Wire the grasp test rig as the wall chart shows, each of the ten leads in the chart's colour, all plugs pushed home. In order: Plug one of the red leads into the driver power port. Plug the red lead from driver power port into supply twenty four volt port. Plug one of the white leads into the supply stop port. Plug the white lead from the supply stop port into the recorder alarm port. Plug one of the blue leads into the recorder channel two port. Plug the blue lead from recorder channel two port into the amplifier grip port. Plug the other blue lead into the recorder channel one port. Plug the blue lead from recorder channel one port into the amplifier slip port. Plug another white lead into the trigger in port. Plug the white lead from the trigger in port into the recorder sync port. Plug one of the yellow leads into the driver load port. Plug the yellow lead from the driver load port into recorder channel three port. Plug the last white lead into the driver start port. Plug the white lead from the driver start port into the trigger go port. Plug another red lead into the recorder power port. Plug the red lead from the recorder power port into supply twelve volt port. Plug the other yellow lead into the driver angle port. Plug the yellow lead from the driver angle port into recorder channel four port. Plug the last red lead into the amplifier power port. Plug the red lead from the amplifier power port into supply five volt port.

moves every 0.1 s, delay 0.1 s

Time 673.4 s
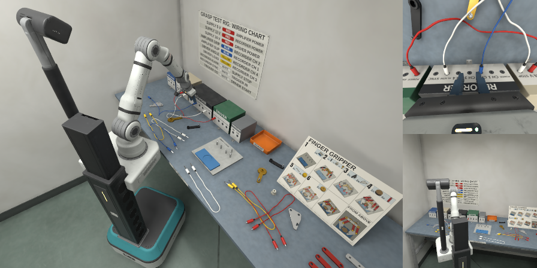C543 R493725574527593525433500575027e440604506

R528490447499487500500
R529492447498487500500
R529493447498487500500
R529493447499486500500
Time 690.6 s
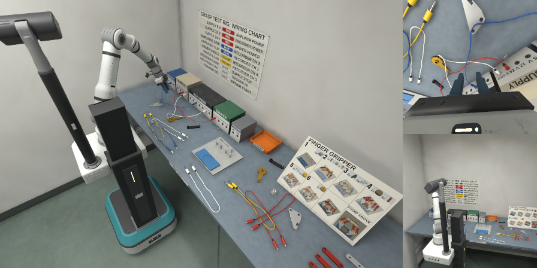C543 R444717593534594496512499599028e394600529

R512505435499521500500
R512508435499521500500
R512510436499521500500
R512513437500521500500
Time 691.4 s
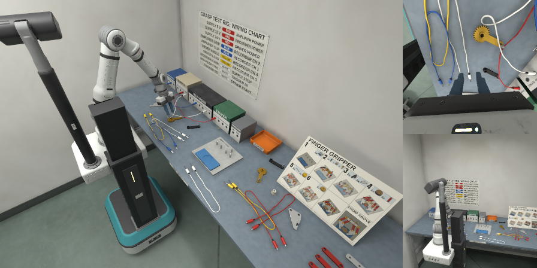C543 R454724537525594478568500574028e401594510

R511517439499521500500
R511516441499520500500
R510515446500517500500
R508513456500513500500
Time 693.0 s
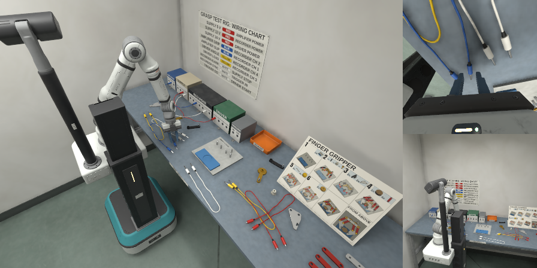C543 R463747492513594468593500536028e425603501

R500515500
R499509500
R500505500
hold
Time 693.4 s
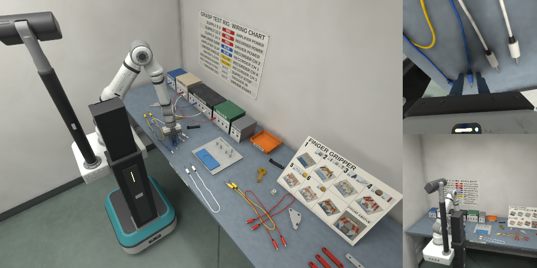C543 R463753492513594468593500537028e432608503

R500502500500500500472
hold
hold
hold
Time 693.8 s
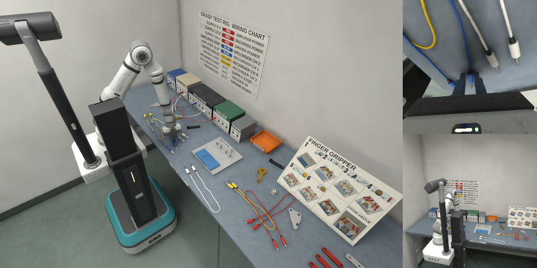C543 R463753492513594468593500537014e432608503

hold
hold
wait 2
R502485500
R502466501500498499500
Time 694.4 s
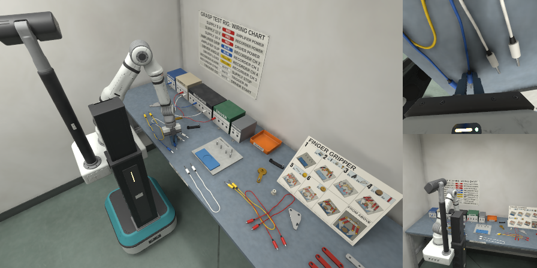C543 R463753492513594468593500537012e432608503

R499450504500494499500
R497442509500490500500
R497440515500486501500
R495440520499485501500
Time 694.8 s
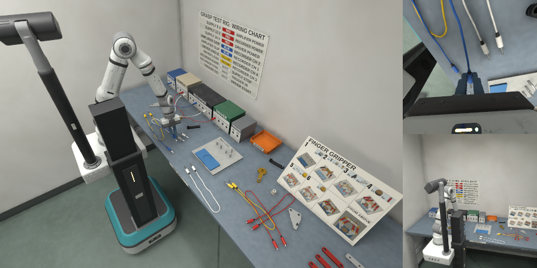C543 R463733494516594470589499545012e412596498

R494441525499485500500
R493443529500484500500
R492445532500484501500
R491446534500485501500
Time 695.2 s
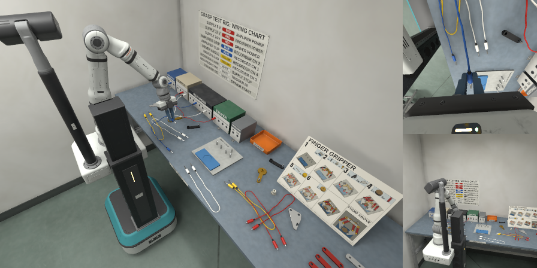C543 R460707504523594474577499564012e386588490

R491447536500485500500
R491447537500484500500
R491447537500484501500
R491447536500484501500
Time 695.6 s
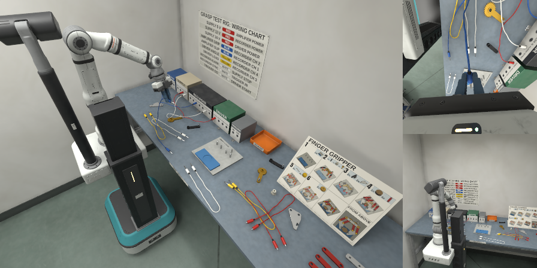C543 R456684520528594480559499580012e372587483

R492445534500484500500
R492443531500485500500
R493441527500485500500
R495440524500484500500
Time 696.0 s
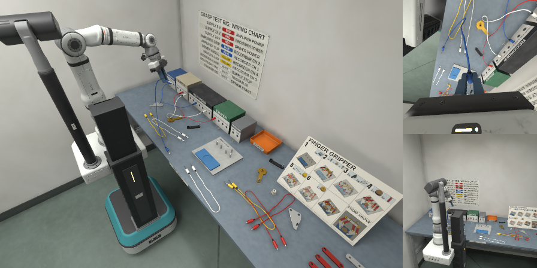C543 R452660534532594487539500592012e368587478

R496439520500484500500
R497440517500485500500
R498449512500488500500
R499461507499491500500
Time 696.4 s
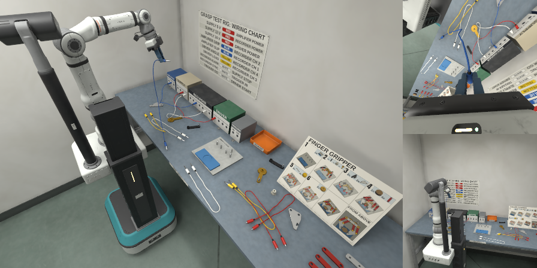C543 R450633543534594495516499599012e367587477

R500468505499492500500
R500470504500493500500
R500470502500493500500
R500469501500493500500
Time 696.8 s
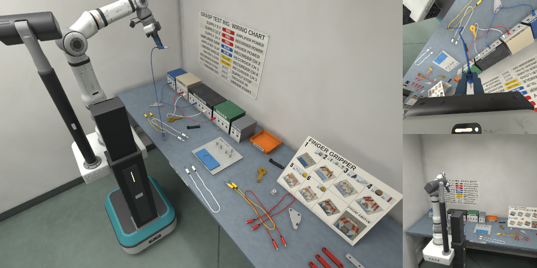C543 R449617546534594499503500600012e369587479

R501463501500494500500
R501457501500495500500
R500459501500497500500
R500468501
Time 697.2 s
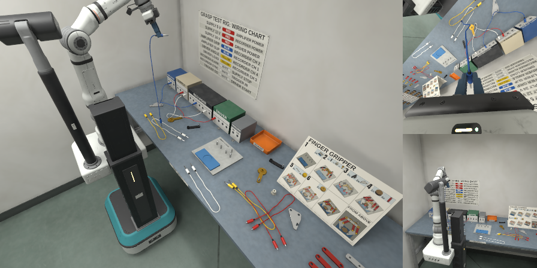C543 R449601546534594503493500600012e372587483

R501482500
hold
hold
hold
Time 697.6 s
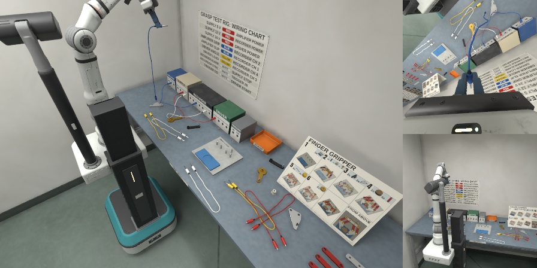C543 R449592546534594503492500600012e376587486

hold
hold
hold
hold
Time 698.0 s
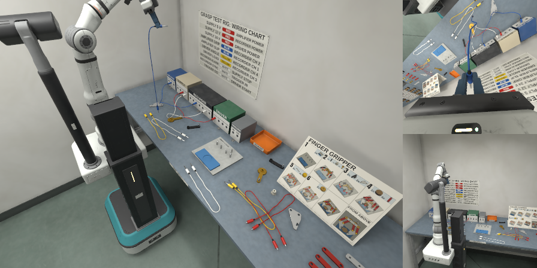C543 R449592546534594503492500600012e376587486

hold
hold
hold
hold
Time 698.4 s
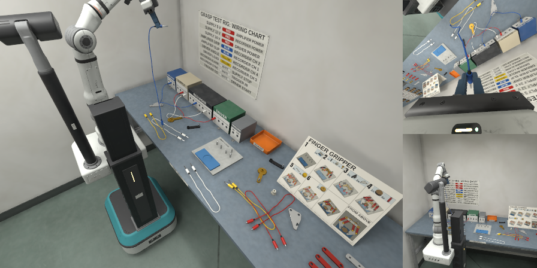C543 R449592546534594503492500600012e376587486

hold
hold
hold
hold
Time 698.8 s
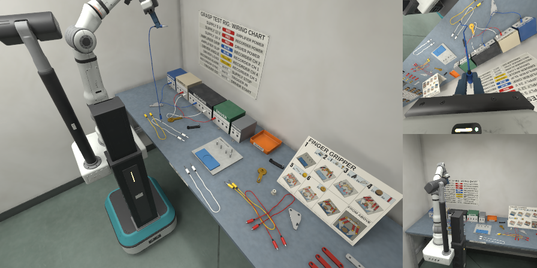C543 R449592546534594503492500600012e376587486

hold
hold
hold
hold
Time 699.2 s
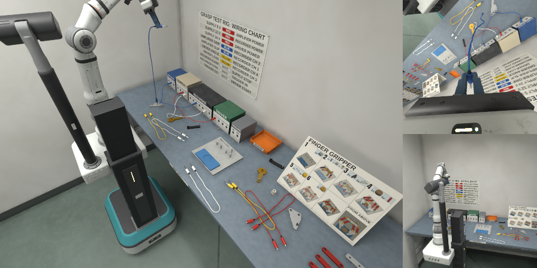C543 R449592546534594503492500600012e376587486

hold
hold
hold
hold
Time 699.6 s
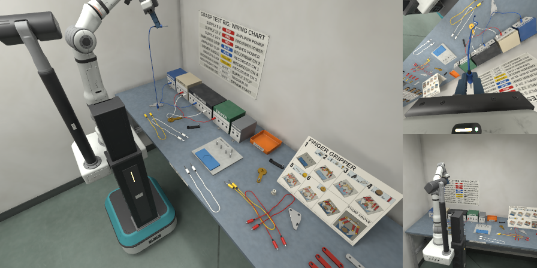C543 R449592546534594503492500600012e376587486

hold
hold
hold
hold
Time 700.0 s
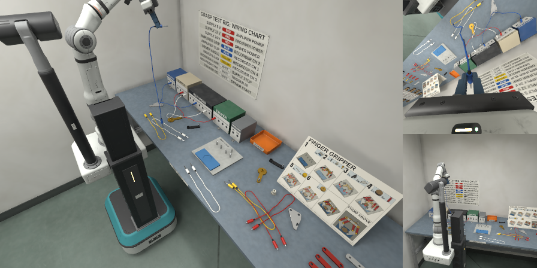C543 R449592546534594503492500600012e376587486

hold
hold
hold
hold
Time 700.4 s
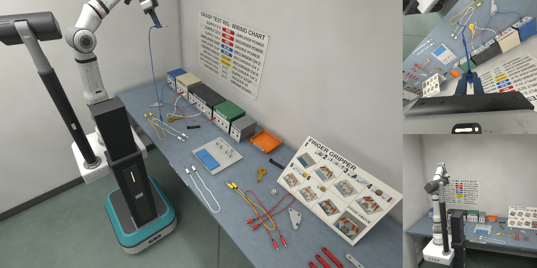C543 R449592546534594503492500600012e376587486

hold
hold
hold
hold
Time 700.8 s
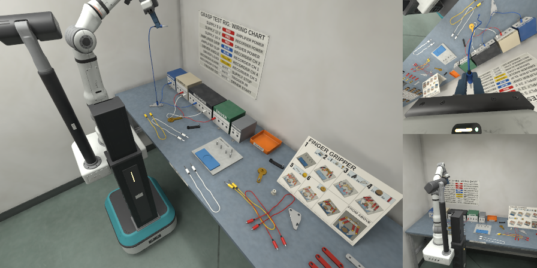C543 R449592546534594503492500600012e376587486

hold
hold
hold
hold
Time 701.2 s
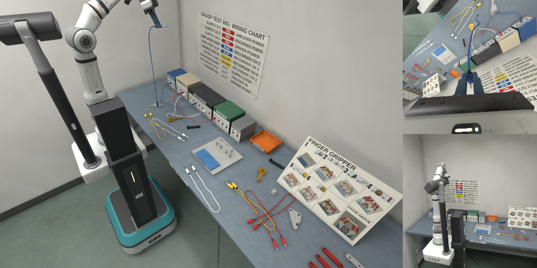C543 R449592546534594503492500600012e376587486

hold
hold
hold
hold
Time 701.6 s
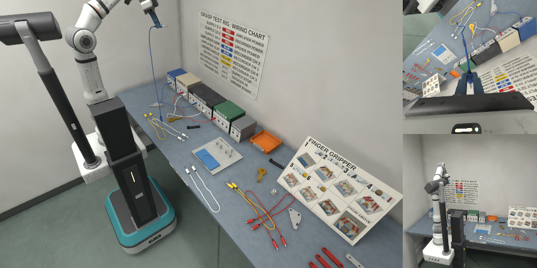C543 R449592546534594503492500600012e376587486

hold
hold
hold
hold
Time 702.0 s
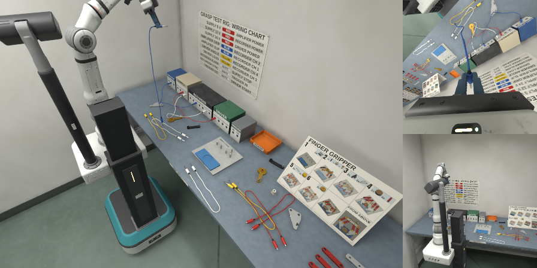C543 R449592546534594503492500600012e376587486

hold
hold
hold
hold
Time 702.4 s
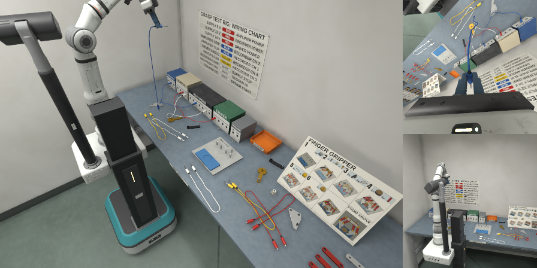C543 R449592546534594503492500600012e376587486

hold
hold
hold
hold
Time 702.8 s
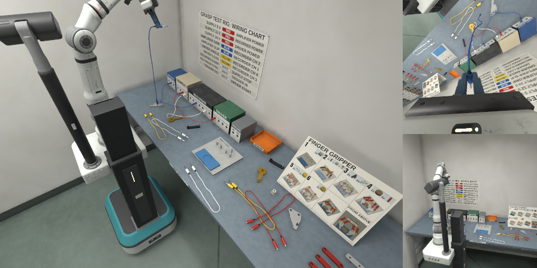C543 R449592546534594503492500600012e376587486

hold
hold
hold
hold
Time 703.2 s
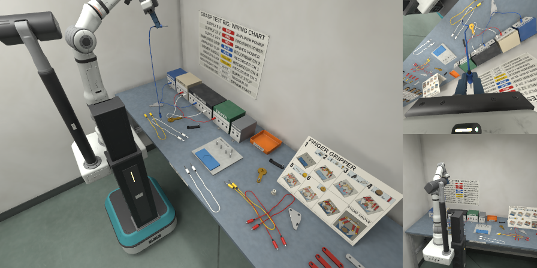C543 R449592546534594503492500600012e376587486

hold
hold
hold
hold
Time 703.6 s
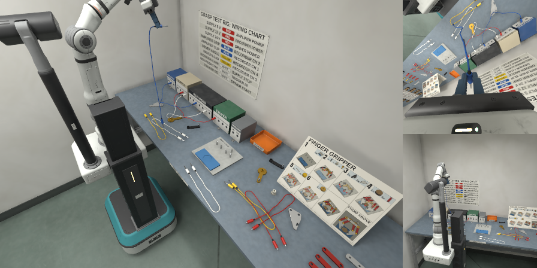C543 R449592546534594503492500600012e376587486

hold
hold
hold
hold
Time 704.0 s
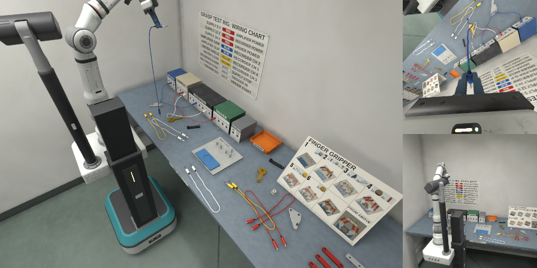C543 R449592546534594503492500600012e376587486

hold
hold
hold
hold
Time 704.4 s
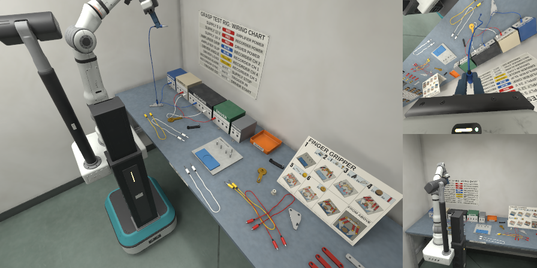C543 R449592546534594503492500600012e376587486

hold
hold
hold
hold
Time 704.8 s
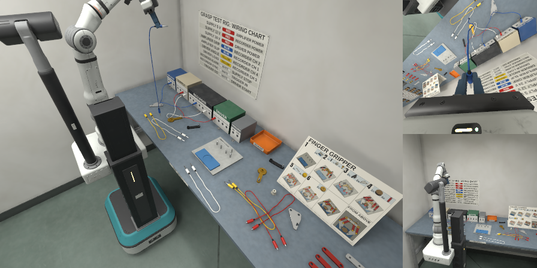C543 R449592546534594503492500600012e376587486

hold
hold
hold
hold
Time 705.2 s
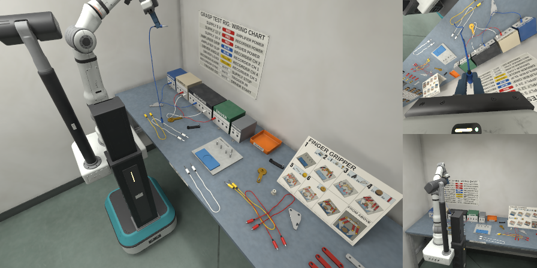C543 R449592546534594503492500600012e376587486

hold
hold
hold
hold
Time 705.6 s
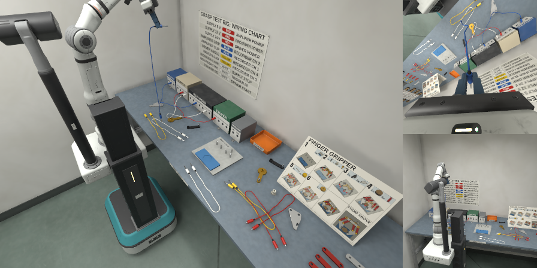C543 R449592546534594503492500600012e376587486

hold
hold
hold
hold
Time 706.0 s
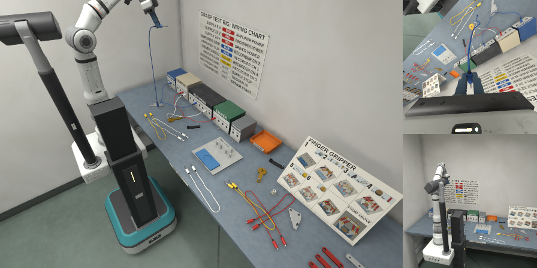C543 R449592546534594503492500600012e376587486

hold
hold
hold
hold
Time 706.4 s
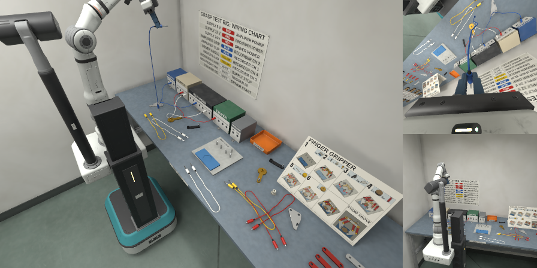C543 R449592546534594503492500600012e376587486

hold
hold
hold
hold
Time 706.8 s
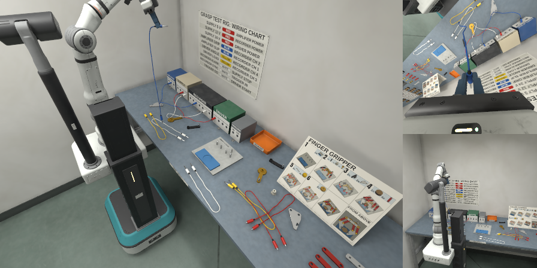C543 R449592546534594503492500600012e376587486

hold
hold
hold
hold
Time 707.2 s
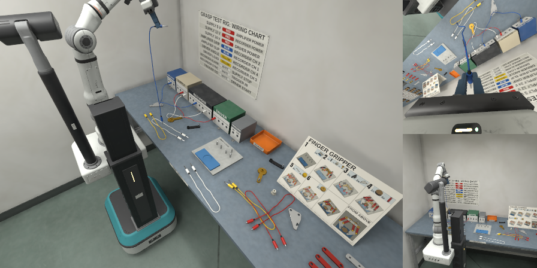C543 R449592546534594503492500600012e376587486

hold
hold
hold
hold
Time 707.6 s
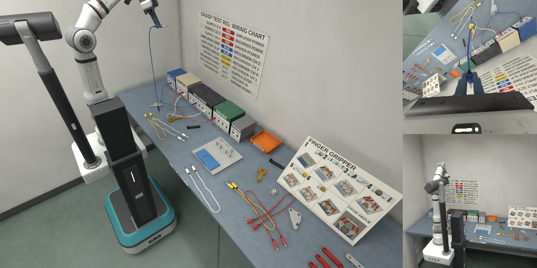C543 R449592546534594503492500600012e376587486

hold
hold
R493499511500499500500
R485499522500497500500
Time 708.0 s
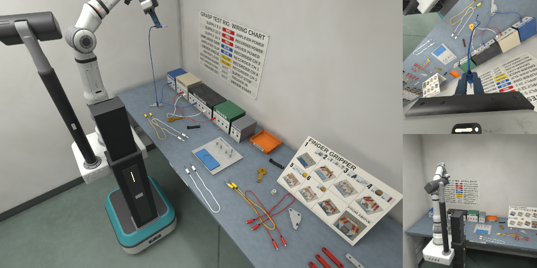C543 R449592546534594503492500600012e376587486

R482500527500496500500
R483500526500496500500
R484499524500496500500
R483500526500496501500
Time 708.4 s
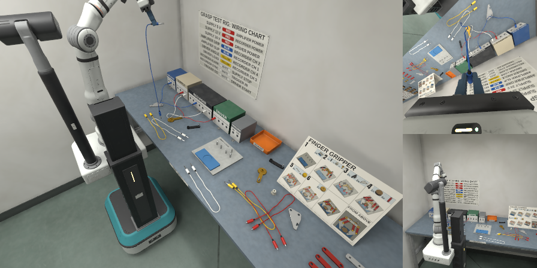C543 R442592556534594504487500599012e377587489

R481500529501495501500
R478500533501495500500
R473500541501494499500
R468500550502492499500
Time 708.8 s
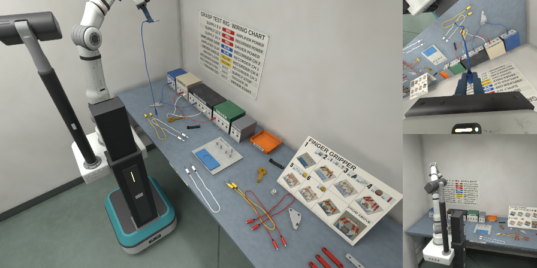C543 R435592567534594506481500598012e379587495

R465500554504491499500
R465500552505492499500
R467499548506492499500
R471500544507493498500
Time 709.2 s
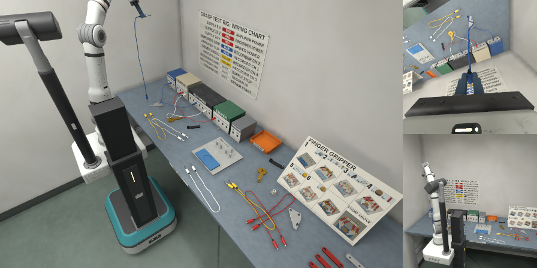C543 R420592591535593515469496595012e379590508

R476502536507494498500
R481503528505495499500
R484506525504496500500
R484511526502495500500
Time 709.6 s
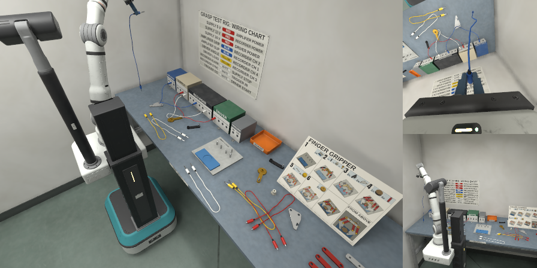C543 R409593608535590526460489591012e377592516

R483518525500495500500
R484526524497495501500
R488540521493493501500
R494553516490492502500
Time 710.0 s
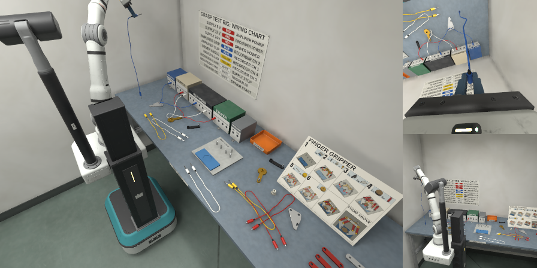C543 R401601619533590528454490588012e375594522

R504558506491492502500
R514558496494493501500
R522555487497495501500
R527551482499496500500
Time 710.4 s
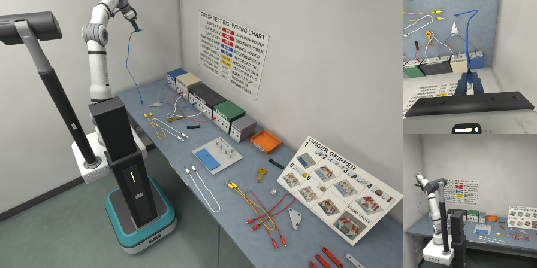C543 R403625623529594520444500583012e376594521

R531549480500498500500
R532548478
R532548478
R532548479
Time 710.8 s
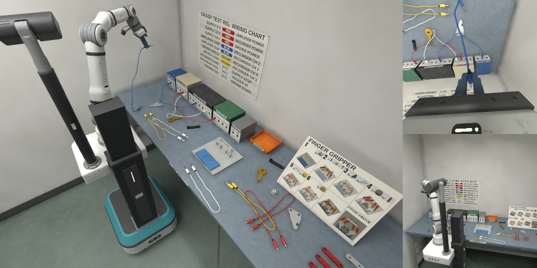C543 R414645615528594520441500581012e379591511

R532547479
R532548478
R532548478
R532548479
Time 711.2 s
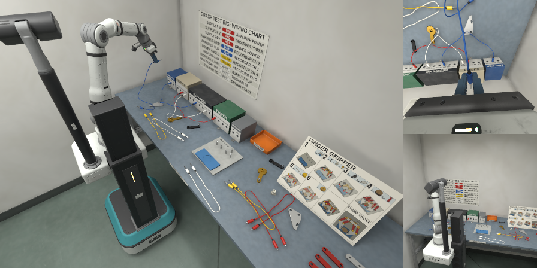C543 R430669605527594520442500581012e382590509

R532548479
R532547479
R532547479
R532548480
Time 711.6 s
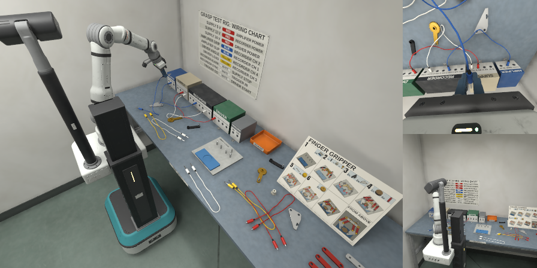C543 R444691595527594520442500581012e388592512

R532549482
R532549485
R533550491
R533551497
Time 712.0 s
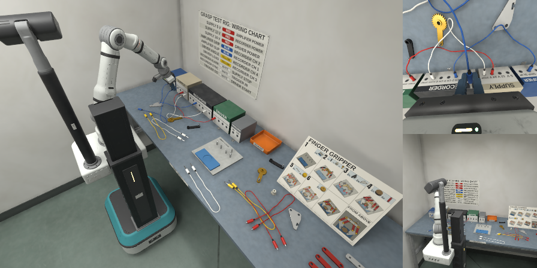C543 R459712587527594520442500581012e399597519

R531549504
R528544509
R522535511
R516525510
